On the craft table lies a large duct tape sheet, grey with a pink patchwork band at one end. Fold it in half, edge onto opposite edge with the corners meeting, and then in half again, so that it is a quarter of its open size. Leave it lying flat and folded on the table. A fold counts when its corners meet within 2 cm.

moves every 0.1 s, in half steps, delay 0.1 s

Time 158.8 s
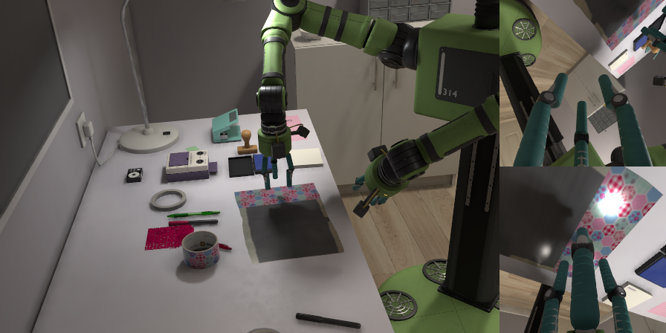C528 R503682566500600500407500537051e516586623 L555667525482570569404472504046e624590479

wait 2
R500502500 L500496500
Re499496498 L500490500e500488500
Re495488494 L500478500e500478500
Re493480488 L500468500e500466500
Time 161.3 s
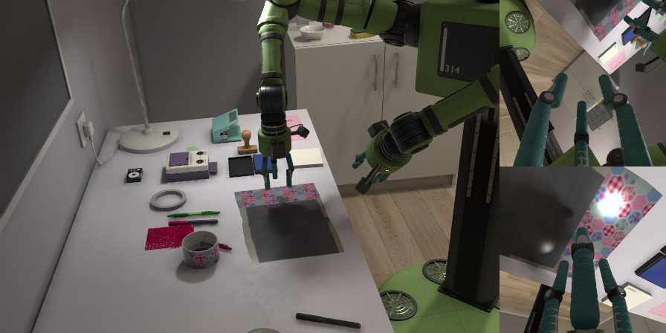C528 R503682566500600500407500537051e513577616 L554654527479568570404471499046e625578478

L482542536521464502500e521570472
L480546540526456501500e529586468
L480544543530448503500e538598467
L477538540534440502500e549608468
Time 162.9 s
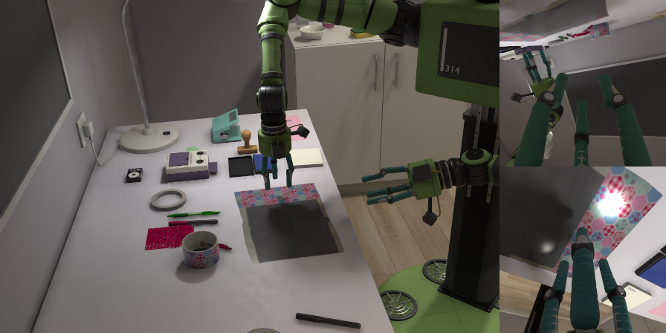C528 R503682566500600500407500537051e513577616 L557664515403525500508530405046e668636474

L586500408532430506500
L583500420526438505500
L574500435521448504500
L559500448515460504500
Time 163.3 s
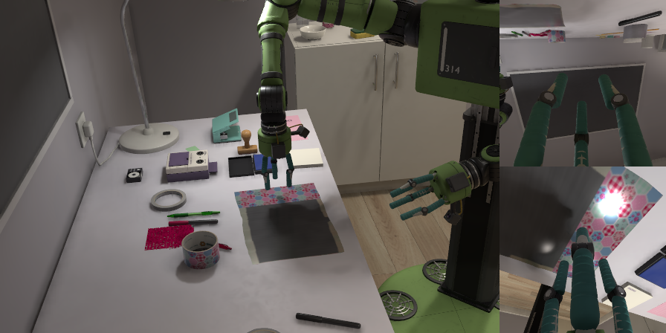C528 R503682566500600500407500537051e513577616 L570664502408525471538545419046e680641479

L541500464510472503500
L524502479
hold
hold
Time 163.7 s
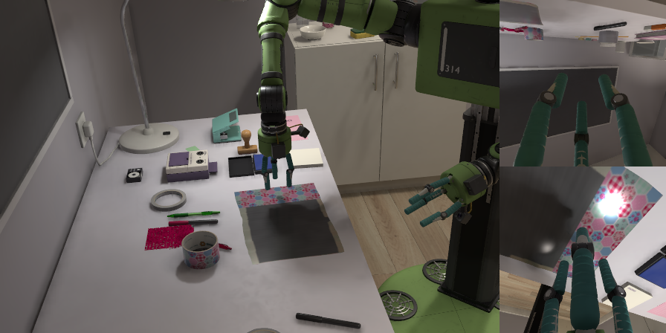C528 R503682566500600500407500537051e513577616 L575664497412526461547548426046e683642480

L500500500500498500500
hold
hold
R500518500 L496528501
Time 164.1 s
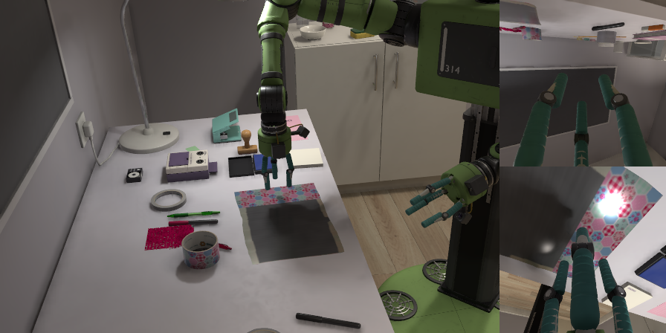C528 R503682566500600500407500537051e513577616 L575664497412526460547549426046e683642481

R502538499498500501500 L493556500e494516512
R502554499e494518465 L490580500e492524519
R500560497e494514455 L490590500e488526521
R499552498e496512458 L488594501
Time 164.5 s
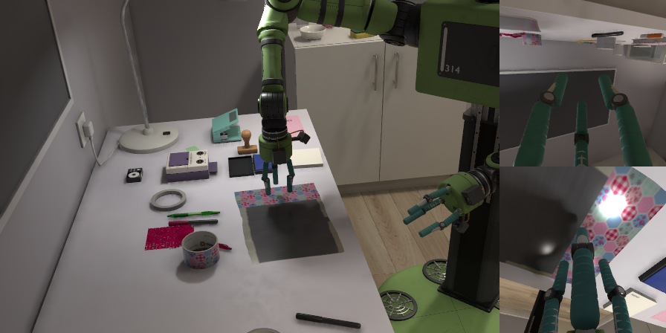C528 R503688566500600500407500537051e513579612 L574674497412526460547548426046e682645483

R499540498 L489596498
R500528500 L488596501
R500518500 L490590500
R500512500 L491566502
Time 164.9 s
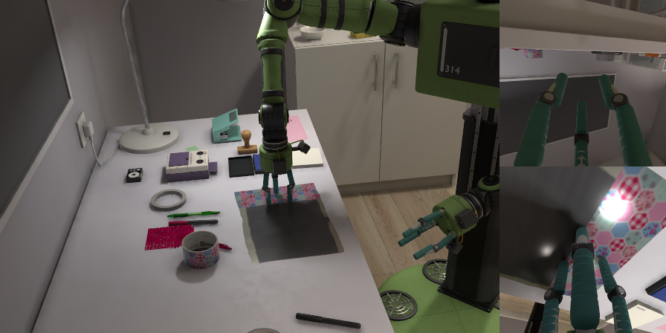C528 R503694566500600500407500537051e512581608 L572688497412525460547548426046e680650487

L496540501
R500506500
hold
hold
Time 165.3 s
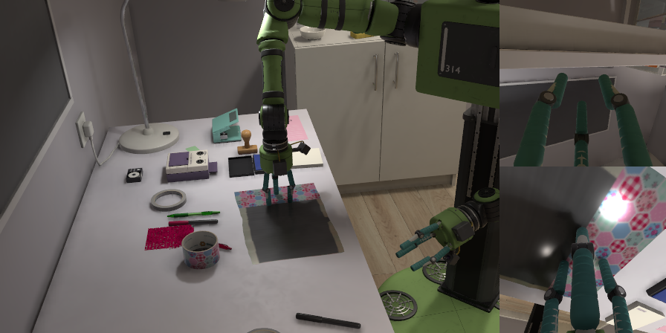C528 R503694566500600500407500537051e512582608 L572693497412525460547548426046e679652489

hold
R500494500
R498484504
R489474528
R478470554
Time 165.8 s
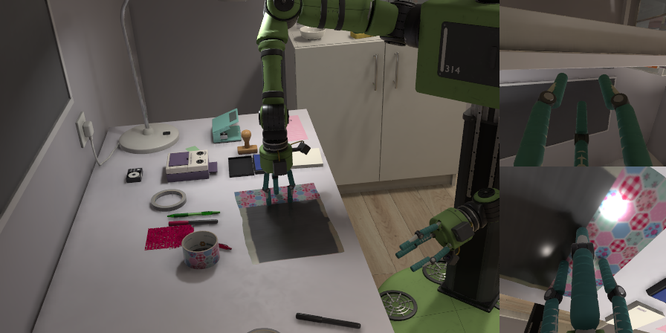C528 R503693566500600500407500537051e512580610 L571693497412526460547549426046e679652489

R472470579 L502498499499500498500
R471474584
R478484564 L500500500
R488492537
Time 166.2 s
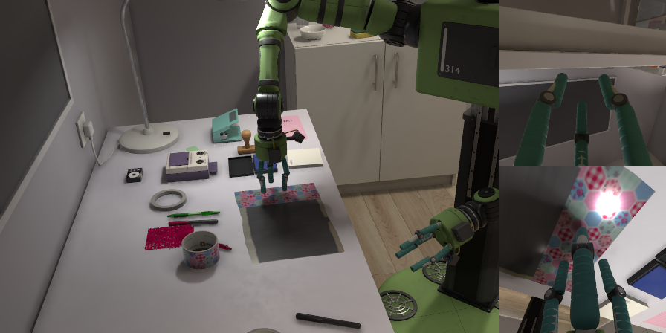C528 R499688577500600499407500537051e514579624 L572693497412526460547548426046e679652489

hold
hold
hold
hold
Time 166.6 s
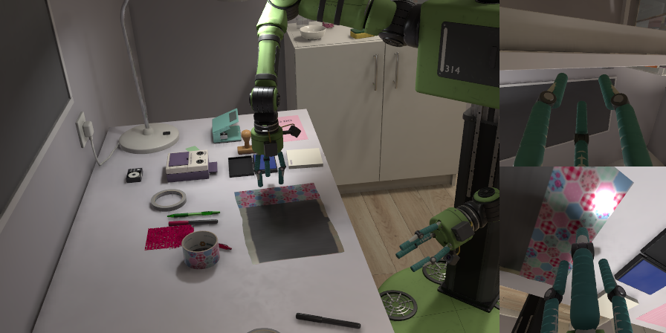C528 R498687580500600499407500537051e515580626 L572693497412526460548548426046e679652489

R498498501
R496496505
R493494510501502502500
R486490518502504503500
R479484528504508505500
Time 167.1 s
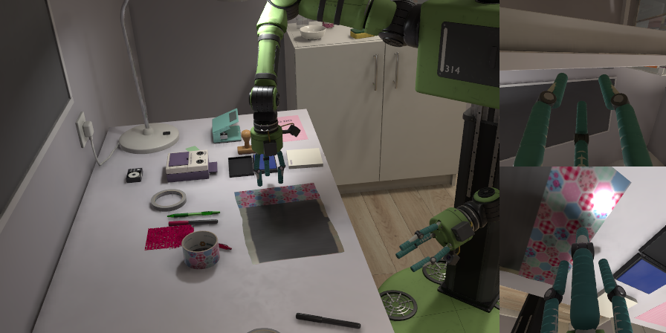C528 R497687581499600500407500537051e515579627 L572693497412526460548548426046e679652489

R473480538504510505500
R472478546502512506500
R472478553504514505500e518510561
R476480555504516505500e521514564
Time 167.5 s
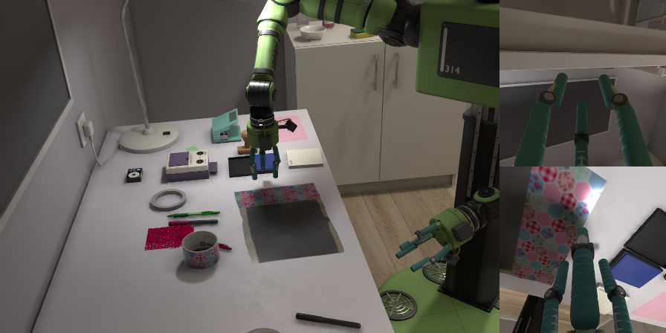C528 R494684587497600501409497542051e517579633 L572693497412526460548548426046e679652489

R479482556504516505500e523524568
R487488552502516503500e525532566
R495494546503516500500e525542564
R503500538500514497500e526554561
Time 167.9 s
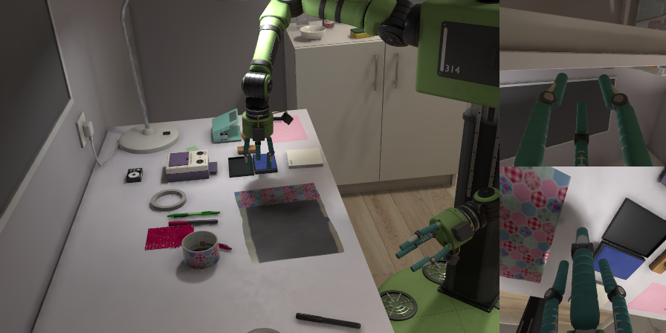C528 R491681595495600503413494549051e521583644 L572693497412526460548548426046e679652489

R511508524501512494500e522564549
R517512510500508493500e520574543 Le498496497
R524518492500506493500
R528518474497502492500e513588518
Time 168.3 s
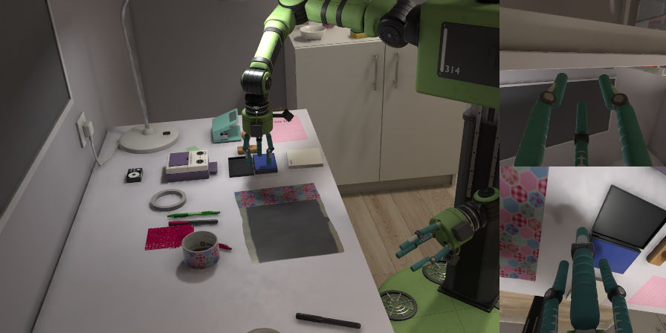C528 R492682599498600503416497555051e524593651 L572693497412526460548548426046e679652489

R530520457497498492500e507590502
R531516444497494492500e502586489
R528510431496490495500e496582475
R528506421498486497500e492578463
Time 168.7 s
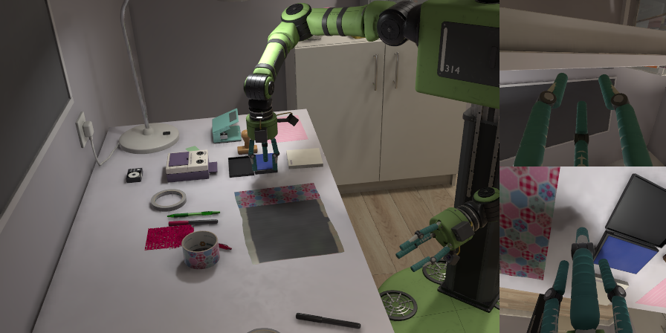C528 R496685593502600501416501554051e525607651 L572693497412526460548548426046e679652489

R526500418498484497500e489570456
R525494416499484498500e486560448
R522488419498484501500e485548446
R517484422500484503500e485540446
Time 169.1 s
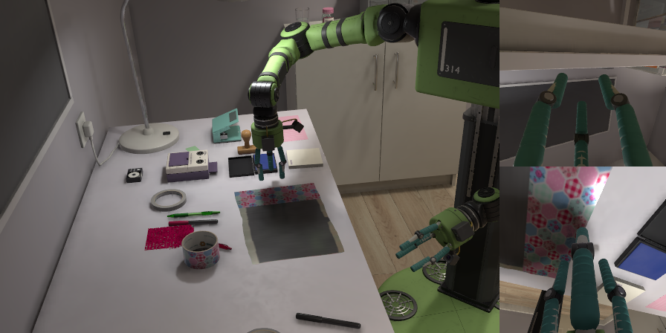C528 R500685581503600500412503547051e523617644 L572693497412526460548548426046e679652489

R516482431498484504500e487532450
R512482439498486504500e488526454
R510484450498488504500e491518462
R507486462500490503500e492512469
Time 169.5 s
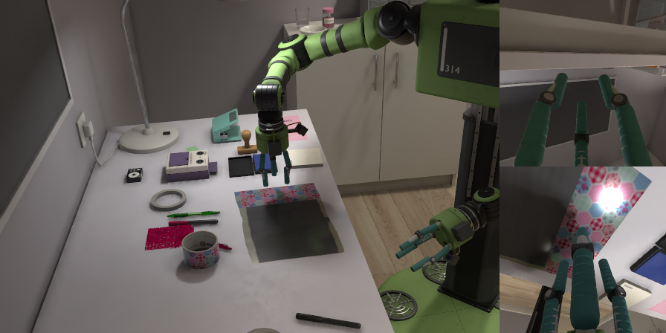C528 R502682570501600500408501540051e521621636 L572693497412526460548548426046e679652489

R506490475
R502494486
hold
hold
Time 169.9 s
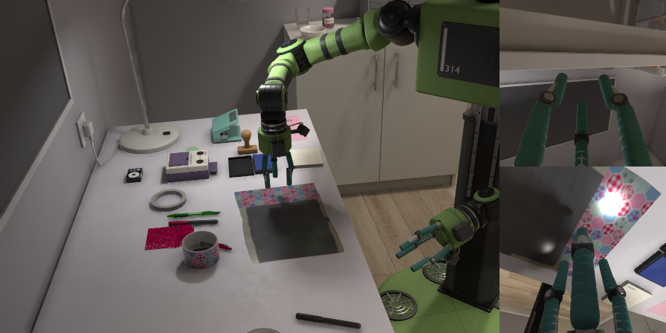C528 R503681566500600500407500537051e520622634 L572693497412526460548548426046e679652489

hold
R500542500
R500576500500500503500
R501586502
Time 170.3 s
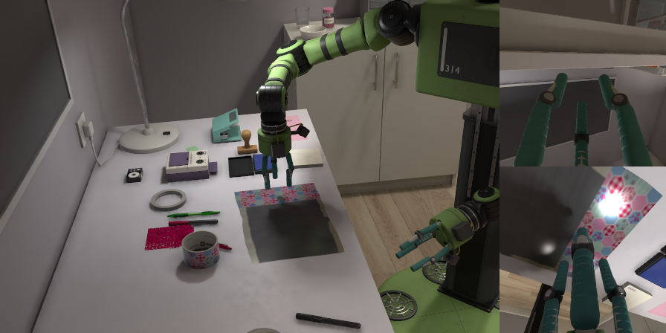C528 R503685566500600500407500537051e521624633 L572693497412526460548548426046e679652489

R500566500
R500540500
R500524500500500500500
hold
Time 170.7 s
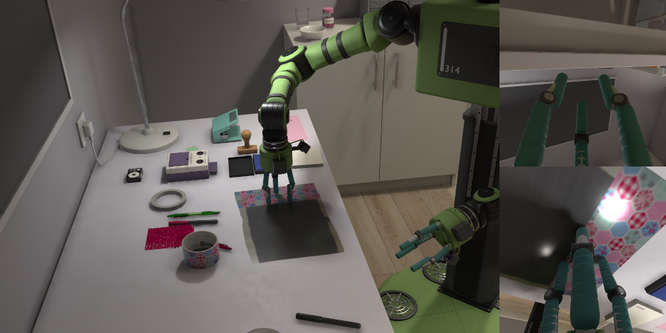C528 R503693566499600500407500537051e522627633 L572693497412526460548548426046e679652489

hold
hold
hold
R521504484500502500500 L497502500
R539504468500504500500 L493504498
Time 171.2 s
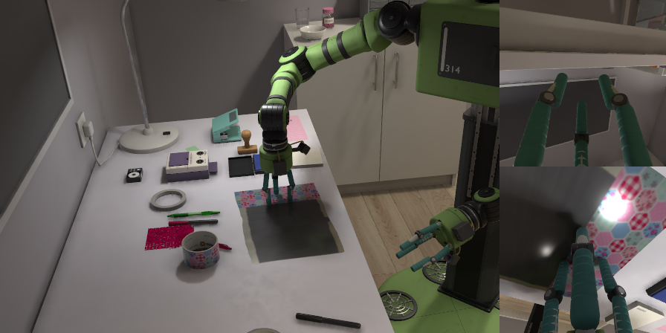C528 R503694566500600500407500537051e522627632 L572693497412526460548548426046e679652489

R558504454500504500500 L492506496
R564504449500506500500 L492508496
R568504447 L492508496
R568504447500506500500 L490508497
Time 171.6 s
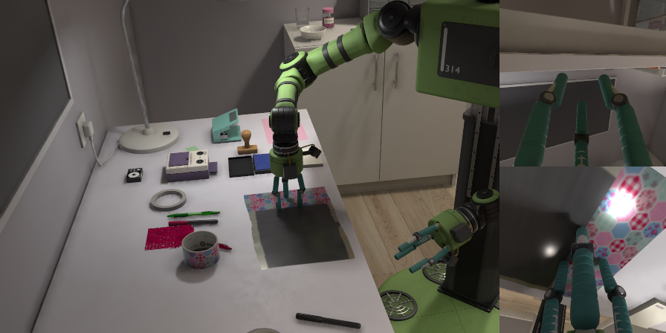C528 R512694559500600500408500539051e523632628 L570694497412526460548548426046e678652489

R568504447500506500500 L490508497
R568504447500506500500 L490508497
R568504447500506500500 L492508496
R566504448 L492508496
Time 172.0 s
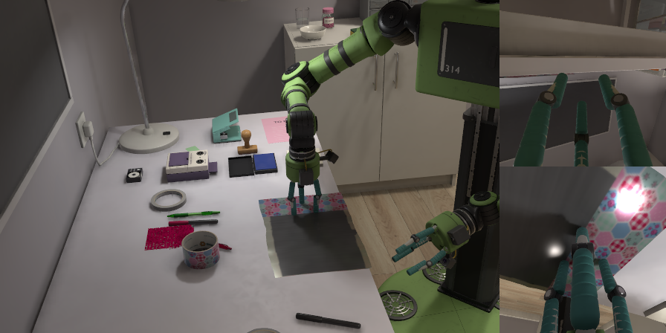C528 R521694551500600500409500542051e524637621 L569695496412526460548548426046e676653489

R550504463500504500500 L492508496
R530504477 L486508495
R514498489 L470506487
R505492496 L452504479
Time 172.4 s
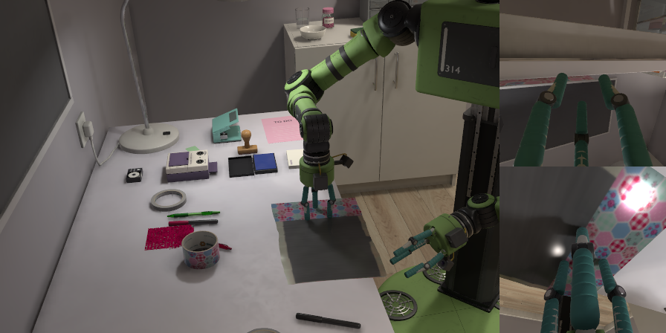C528 R527694546500600500410500544051e525640616 L567697495412526460547548426046e675653490

R503478498 L442502473e454498495
R502464499 L445500474
R500460500 L457500480
R500464500 L470500487
